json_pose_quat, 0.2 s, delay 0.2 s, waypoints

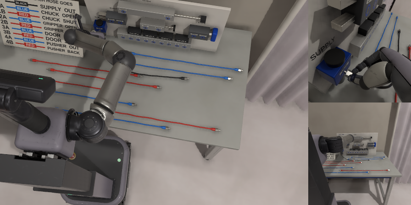R 577 -73 894, 58 11 -81, -7 -98 -18, 1, tips 14 27 104, 14 42 105, 5 38 52, -8 36 47. Base. Camera -178 -425 2281, 30 4 -95, 9 -100 -2
{"arm": {"position": [0.577, -0.073, 0.894], "rotation": [0.075, -0.949, 0.059, -0.300], "gripper": 0.001, "thumb": [0.014, 0.027, 0.104], "index": [0.014, 0.042, 0.105], "middle": [0.005, 0.038, 0.052], "ring": [-0.008, 0.036, 0.047]}, "base": [0.000, 0.000, 0.000]}

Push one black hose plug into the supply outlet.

{"arm": {"position": [0.585, -0.074, 0.892], "rotation": [0.074, -0.949, 0.061, -0.300], "gripper": 0.000, "thumb": [0.020, 0.040, 0.100], "index": [0.016, 0.031, 0.100], "middle": [0.005, 0.037, 0.056], "ring": [-0.008, 0.036, 0.049]}, "base": [0.001, 0.000, 0.001]}
